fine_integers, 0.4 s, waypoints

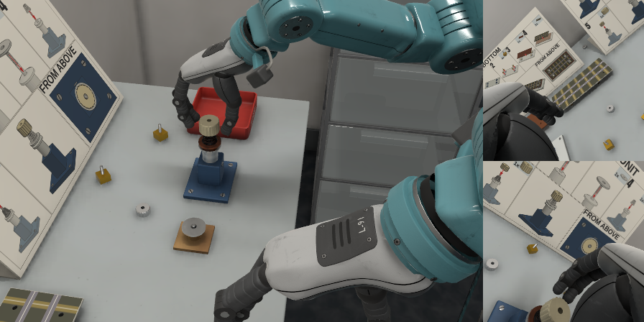R 511 -257 121, 0 1 -100, 93 -36 -1, 39, tips 15 20 124, 24 74 125, 7 74 125. L 387 135 228, 0 0 -100, -100 0 0, 96, tips 15 12 123, 21 -106 124, 4 -106 125. Base. Camera 427 378 614, 4 -75 -66, -100 -7 1
51069,-25652,12123,-25822,-17688,-99,3934,1513,1973,12416,2380,7419,12549,666,7396,12513,38662,13523,22797,-22212,22212,12,9600,1515,1198,12310,2122,-10567,12424,411,-10620,12530,0,0,0

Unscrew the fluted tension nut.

51081,-25715,11987,-31065,-4463,1,3937,1543,1915,12456,2381,7462,12544,664,7316,12535,38678,13532,22792,-22214,22215,1,9600,1515,1198,12310,2122,-10567,12424,411,-10620,12530,8,7,3
